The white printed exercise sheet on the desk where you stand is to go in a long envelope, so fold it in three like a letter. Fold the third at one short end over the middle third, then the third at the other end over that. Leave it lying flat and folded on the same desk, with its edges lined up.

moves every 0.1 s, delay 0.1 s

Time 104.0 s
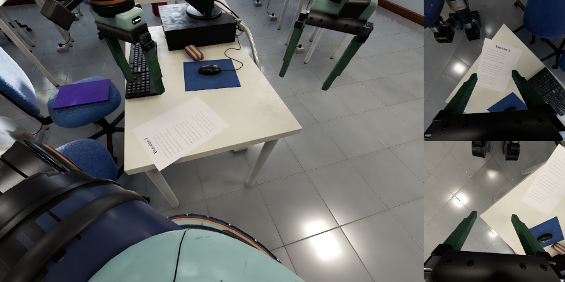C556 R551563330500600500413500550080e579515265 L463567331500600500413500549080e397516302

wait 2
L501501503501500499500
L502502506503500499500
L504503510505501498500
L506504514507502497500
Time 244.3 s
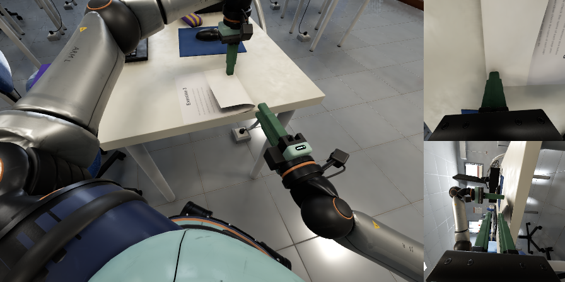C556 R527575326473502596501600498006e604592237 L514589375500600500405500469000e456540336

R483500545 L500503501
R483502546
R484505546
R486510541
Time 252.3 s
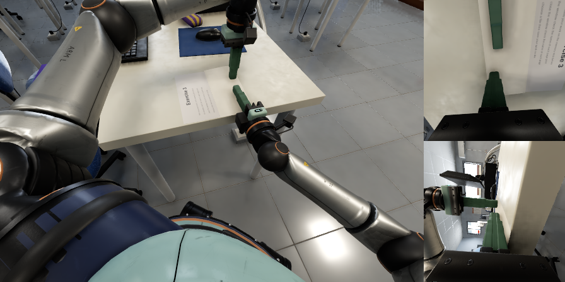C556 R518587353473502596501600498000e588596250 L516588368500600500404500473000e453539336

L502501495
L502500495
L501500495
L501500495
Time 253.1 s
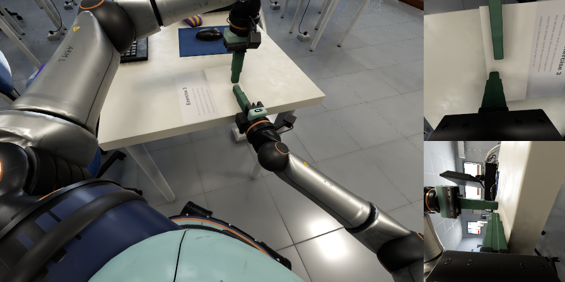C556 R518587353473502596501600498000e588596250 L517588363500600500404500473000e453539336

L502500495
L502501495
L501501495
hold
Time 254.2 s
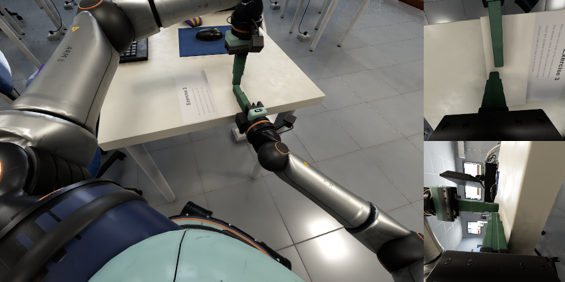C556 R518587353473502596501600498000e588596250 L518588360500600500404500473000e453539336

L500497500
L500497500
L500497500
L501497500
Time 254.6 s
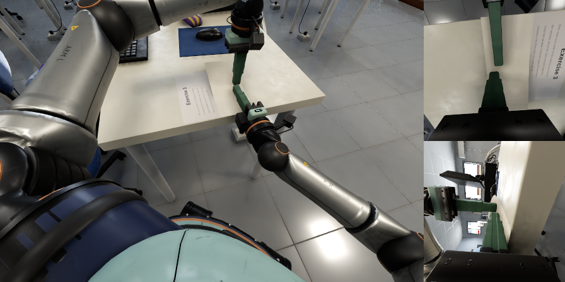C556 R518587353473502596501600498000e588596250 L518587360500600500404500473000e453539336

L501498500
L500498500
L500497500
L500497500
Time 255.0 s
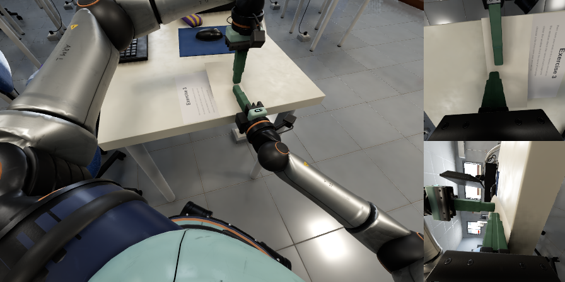C556 R518587353473502596501600498000e588596250 L518585360500600500404500473000e453538336

hold
hold
hold
L498485499
L492471498
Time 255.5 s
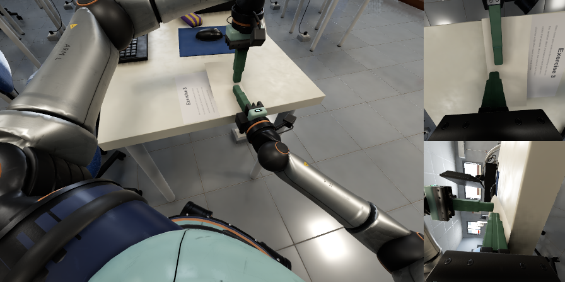C556 R518587353473502596501600498000e588596250 L518585360500600500404500473000e453537336

L476477494
L460493491
L453499490
L453501490499500500500
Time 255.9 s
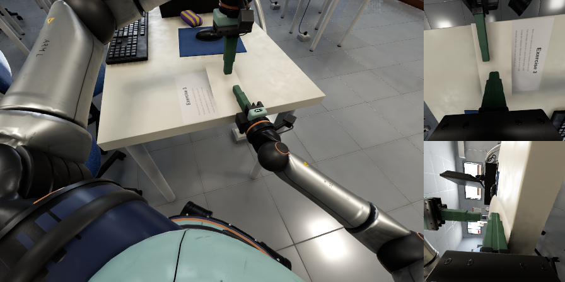C556 R518587353473502596501600498000e588596250 L505576357500600501404500473000e438536335

L455507490
L461514491
L478524495
L493531498
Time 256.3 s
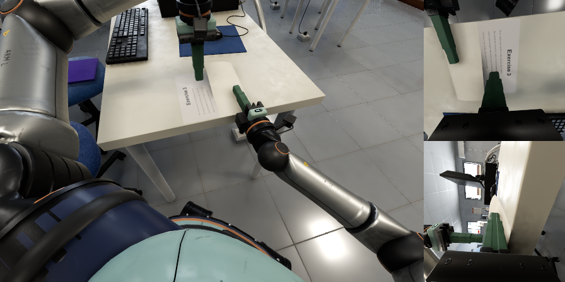C556 R518587353473502596501600498000e588596250 L487581353501600501404501473000e422540331

L499522500
L500508500e498498499
Le499495499
hold
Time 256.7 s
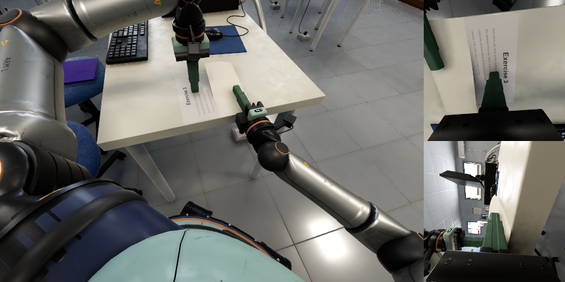C556 R518587353473502596501600498000e588596250 L487588353500600500404500473000e421541330

hold
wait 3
L500499500
hold
hold
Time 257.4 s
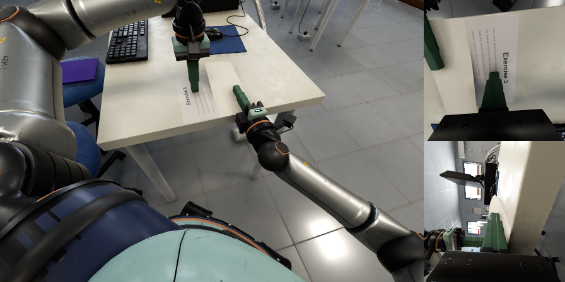C556 R518587353473502596501600498000e588596250 L487588353500600500404500473000e421541330

hold
L500501501
L500502501
L500502500
L500502500
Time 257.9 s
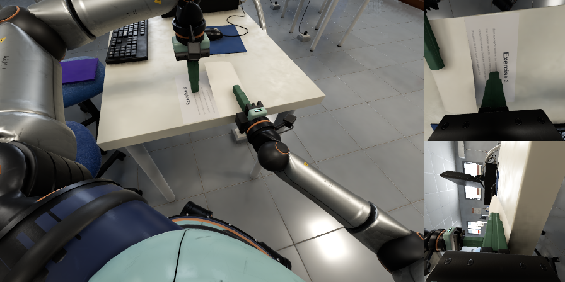C556 R518587353473502596501600498000e588596250 L487588353500600500404500473000e421541330

L500503500
L500503500
L500502500
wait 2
R500501500
R500502500 L500502500
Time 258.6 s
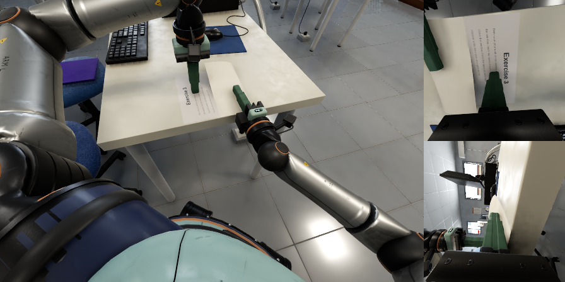C556 R518587353473502596501600498000e588596250 L487589353500600500404500473000e421542330

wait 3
R500501500 L500503500
hold
R500500500 L500502500
hold
hold
R500499500
hold
R500499501
R500499501
hold
R500499500
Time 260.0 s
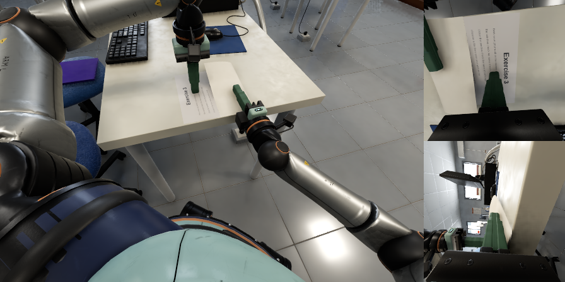C556 R518586353473502596501600498000e588596251 L487589353500600500404500473000e421542330

R500498500
hold
hold
R500500500
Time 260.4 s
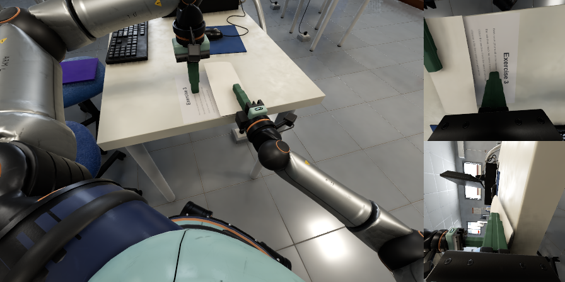C556 R518586353473502596501600498000e588595251 L487589353500600500404500473000e421542330

R500499500
hold
hold
R500500500
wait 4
R500500500
hold
hold
R496498499
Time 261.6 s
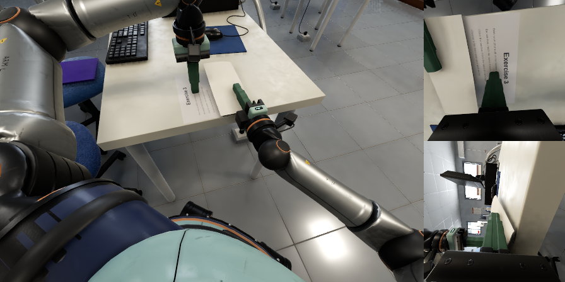C556 R518585353473502596501600498000e588595251 L487589353500600500404500473000e421542330

R493495498500500501500
R490493497501500501500
R489492497
R491492497501500500500
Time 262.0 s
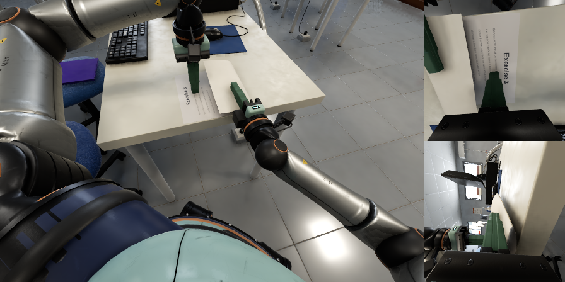C556 R515583352473501596500600499000e586595253 L487589353500600500404500473000e421542330

R495490499
R501490501
R506490502
R510491503
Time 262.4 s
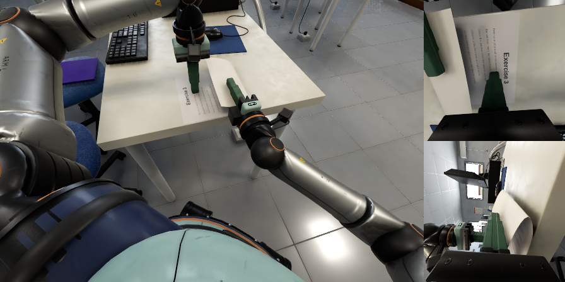C556 R514579352473500596500600500000e587593254 L487589353500600500404500473000e421542330

R510492503
R511493503
R512494503
R512496504
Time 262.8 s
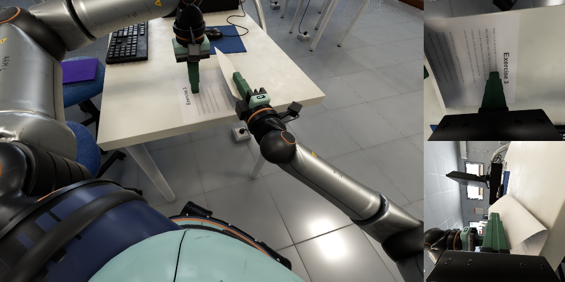C556 R518575353473500596500600500000e590590254 L487589353500600500404500473000e421542330

R513497504
R513498504
R513499504
R513501504
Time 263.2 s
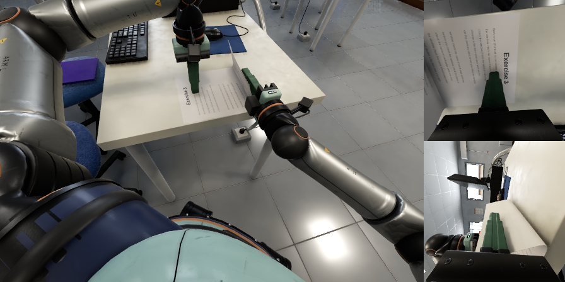C556 R524574355473500596500600500000e594588253 L487589353500600500404500473000e421542330

R513502504
R512504503
R512505503
R512506504
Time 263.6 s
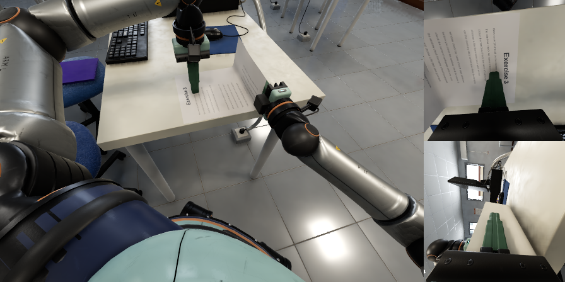C556 R529575356473500596500600500000e597588250 L487589353500600500404500473000e421542330

R512507504
R510508503500499500500
R509509503
R508509503
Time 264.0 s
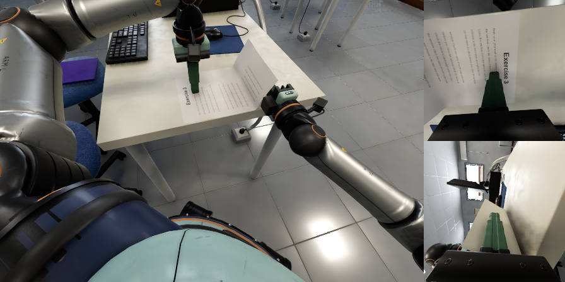C556 R534578358473500596500600500000e598589248 L487589353500600500404500473000e421542330

R506508502
R504505501
hold
hold
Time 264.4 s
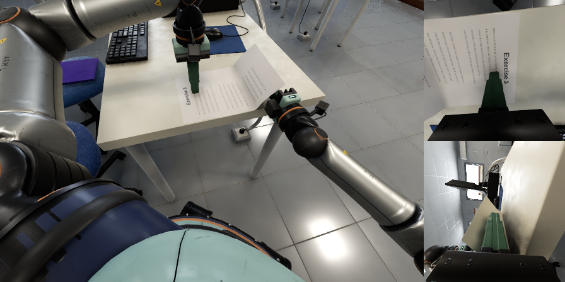C556 R537581358473500596500600500000e599590247 L487589353500600500404500473000e421542330

hold
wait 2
R495494499
R489489497
R484487495
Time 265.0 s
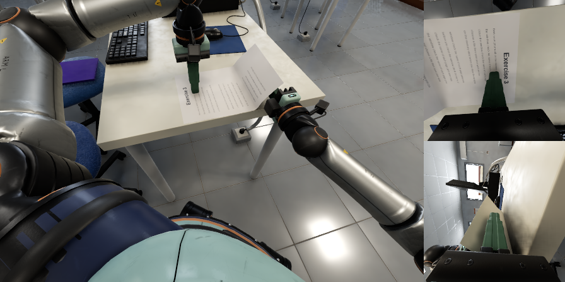C556 R534578358473500596500600500000e598589248 L487589353500600500404500473000e421542330

R482488495
R480491495
R478495494e490500510
R478499494e489503508
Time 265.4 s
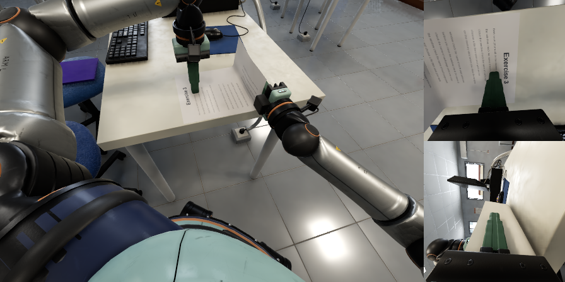C556 R526574355473500596500600500000e595588252 L487589353500600500404500473000e421542330

R478502494e487506506
R479506494e485509504
R481510494e486511502
R486514496e489511499
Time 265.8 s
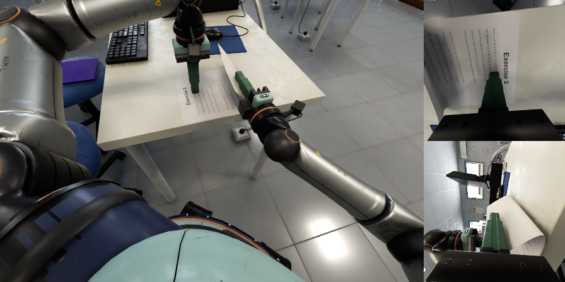C556 R516577353473500596500600500000e589592254 L487589353500600500404500473000e421542330

R493517498499500500500
R502516501
R508514503499500500500
R509511503 L500503500
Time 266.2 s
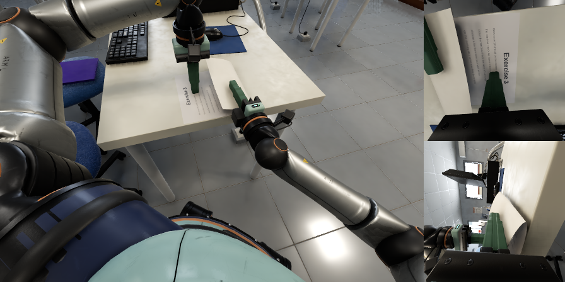C556 R516583353473502596500600498000e588595252 L487589353500600500404500473000e421542330

R505508501499500500500
R503506501 L500502500
R503505501
R502503501
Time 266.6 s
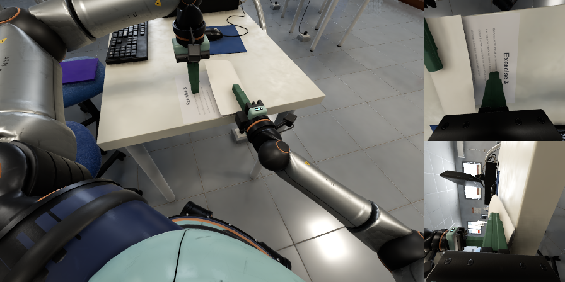C556 R518586353473502596500600498000e588596250 L487589353500600500404500473000e421542330

hold
hold
hold
R500502500
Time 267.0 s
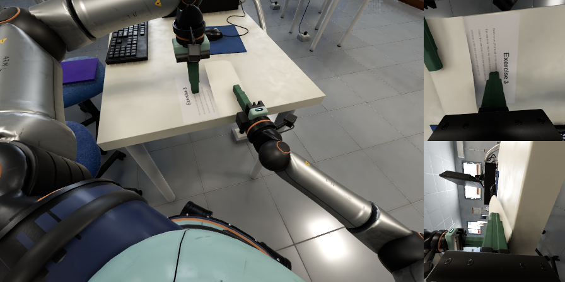C556 R518586353473502596500600498000e588596250 L487589353500600500404500473000e421542330

R500505500
R500507500
R500510500
R500512500
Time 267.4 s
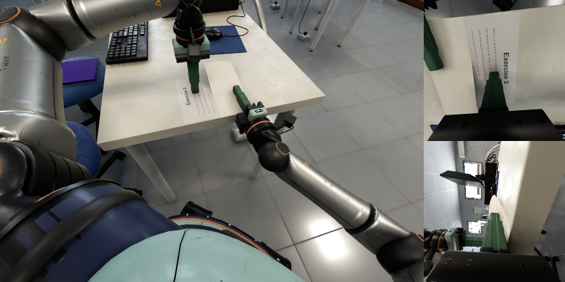C556 R518587353473501596500600499000e588597250 L487589353500600500404500473000e421542330

R500514501
R500515501 L500503501
R500516501
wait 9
L500485501
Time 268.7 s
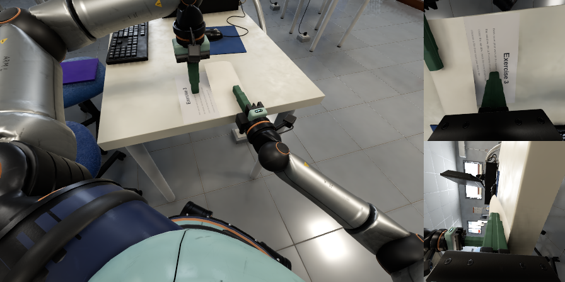C556 R518587353473501596501600499000e588597250 L487589353500600500404500473000e421542331

L503471502
L518471506
L533482510
L543491512
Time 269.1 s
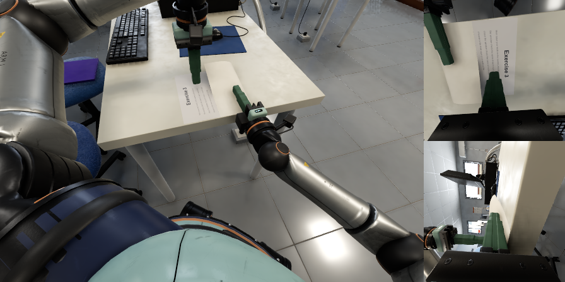C556 R518587353473501596501600499000e588597250 L492579354500600500404500473000e430537333

L547498513
L549501514
L546504514
L535515511
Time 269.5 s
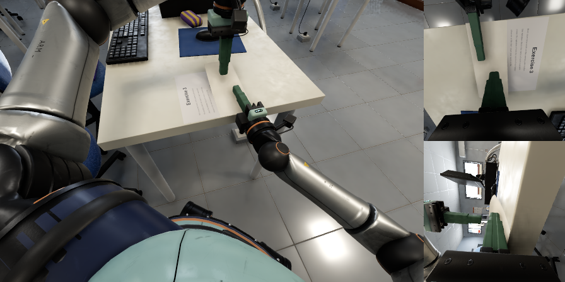C556 R518587353473501596501600499000e588597250 L513577360500600499404500473000e452535336

L520525507
L509519504
L503508502500501499500
hold
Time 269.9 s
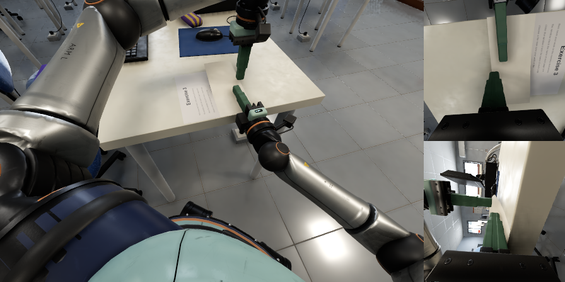C556 R518587353473501596501600499000e588597250 L521584362500600500404500473000e457538336

L500501501500500500500
L500501501
hold
hold
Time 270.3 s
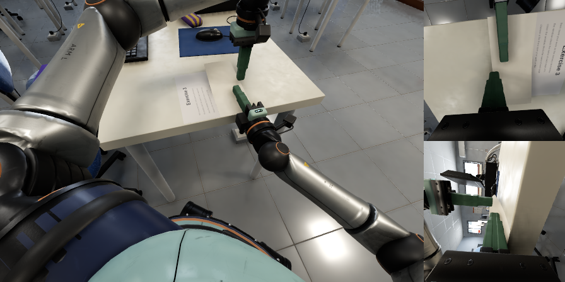C556 R518587353473501596501600499000e588597250 L521584362500600500404500473000e457538336

L500502501
L500502502
hold
L500502501
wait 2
L500505500
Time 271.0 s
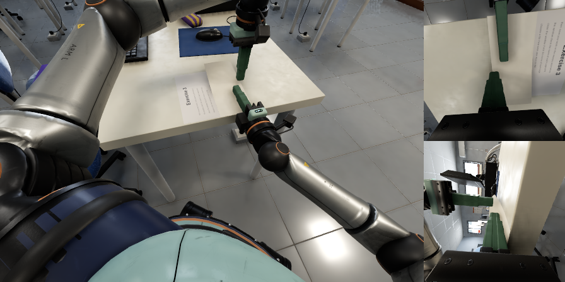C556 R518587353473501596501600499000e588597250 L521585362500600500404500473000e457538336

L501509499
L501511499
L501510500
L501507500
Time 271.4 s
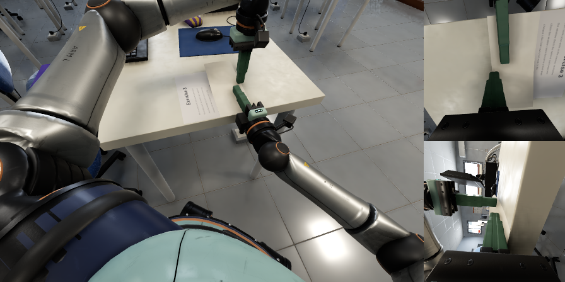C556 R518587353473501596501600499000e588597250 L521588362500600500404500473000e456540336

hold
hold
hold
hold
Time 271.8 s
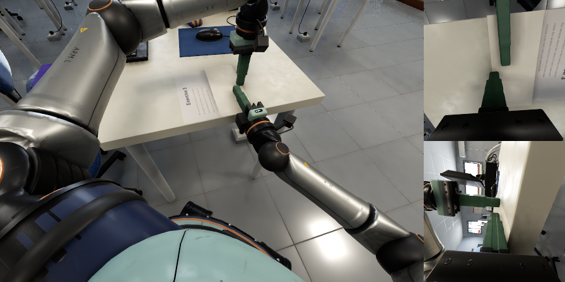C556 R518587353473501596501600499000e588597250 L521589361500600500404500473000e456540336

L500501501
L500502501
L500504501
L500506501
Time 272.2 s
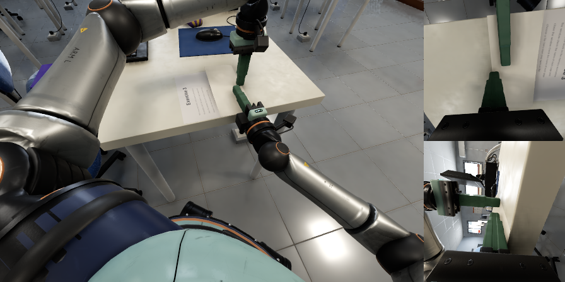C556 R518587353473501596501600499000e588597250 L521589361500600500404500473000e456540336

L500507501
hold
hold
hold
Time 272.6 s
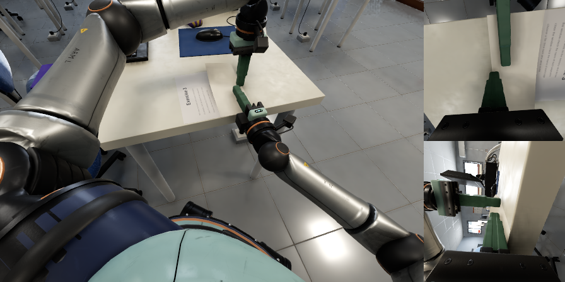C556 R518587354473501596501600499000e588597250 L521589362500600500404500473000e456540337

hold
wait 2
L499507503
L499507506
L498507509
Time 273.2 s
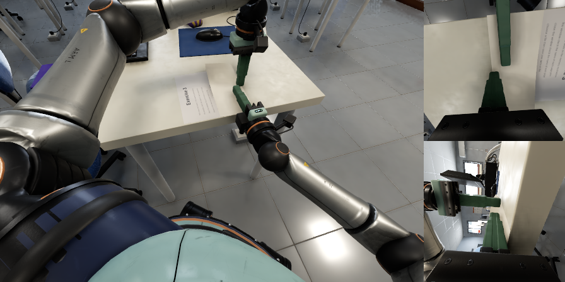C556 R518587354473501596501600499000e588597250 L521589362500600499404500474000e456540337

L497507511
L496507511
L496507511
L496507511
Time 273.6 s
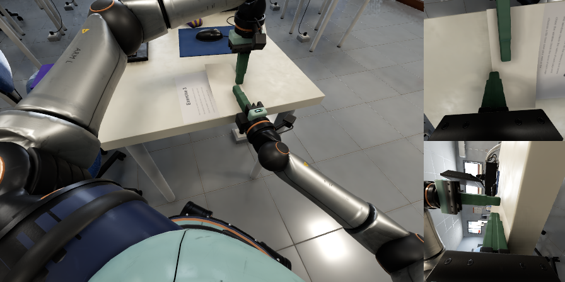C556 R518587354473501596501600499000e588597250 L520589365501600499404500474000e457541337

L496507511
L496507511
L496507511
L496507511
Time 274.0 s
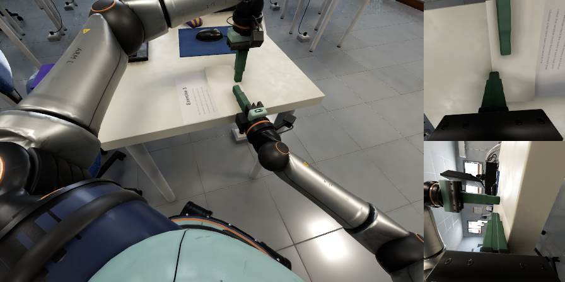C556 R518587354473501596501600499000e588597250 L520589367501600499404500474000e457541337

L496507512
L496507512
L496507511
L496507511
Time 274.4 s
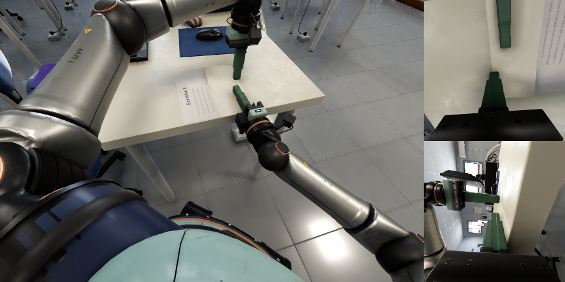C556 R518587354473501596501600499000e588597250 L519589370501600499404500473000e458541337

L496507511
L496507511
L496507511
L496507511
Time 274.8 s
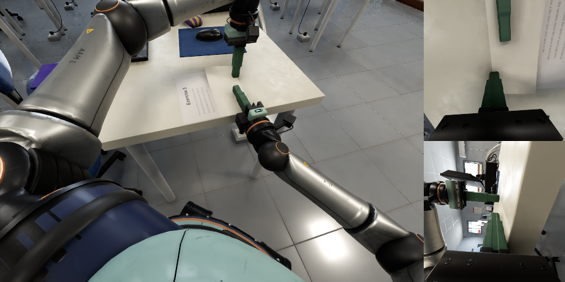C556 R518587354473501596501600499000e588597250 L518589373501600499404501474000e459541336

L496507511
L496507512
L496507512
L496507511
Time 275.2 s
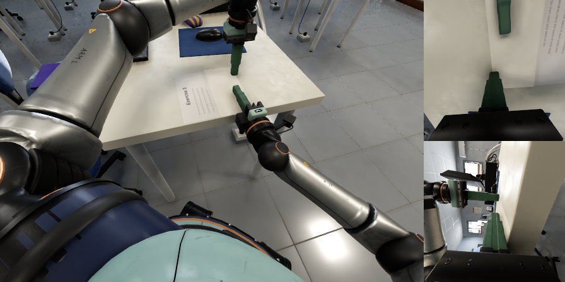C556 R518587354473501596501600499000e588597250 L517589376501600499404501473000e460540336

L496508511
L496507511
L496507511
L496508511
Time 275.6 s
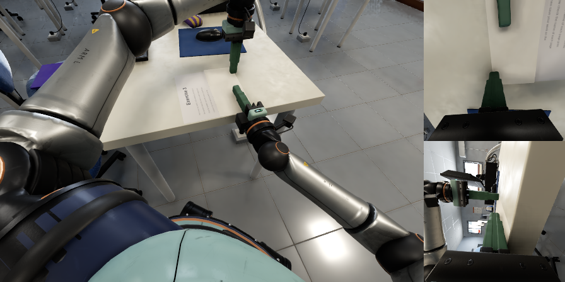C556 R518587354473501596501600499000e588597250 L517589379501600499404501474000e462540336

L496507512
L495507512
L496507511
L496507509
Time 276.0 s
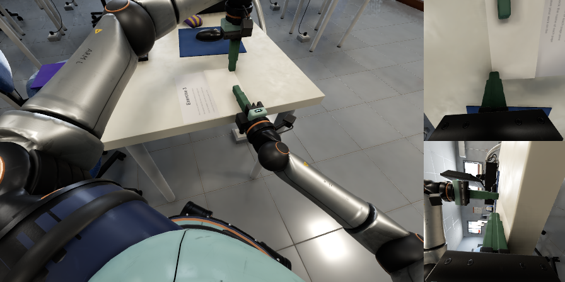C556 R518587354473501596501600499000e588597250 L516589382501600499404501473000e463540336

hold
hold
hold
L499498503
L498492504
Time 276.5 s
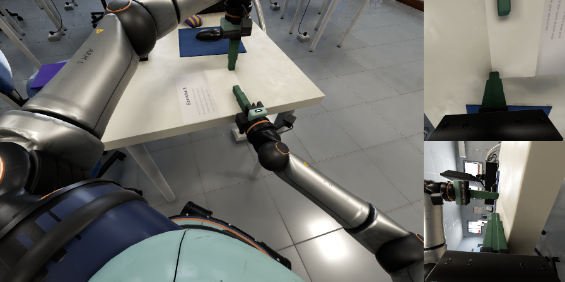C556 R518587354472501596501600499000e588597250 L515589382501600499404501473000e464540336

L499485503
L500480502
L501480501
L500484500
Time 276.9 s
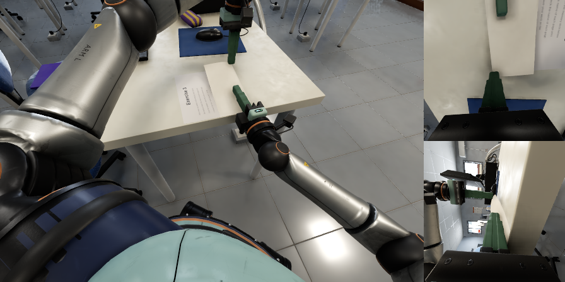C556 R518587353472501596501600499000e588597250 L515582383501600500404501473000e466536334

L500492501
hold
hold
hold
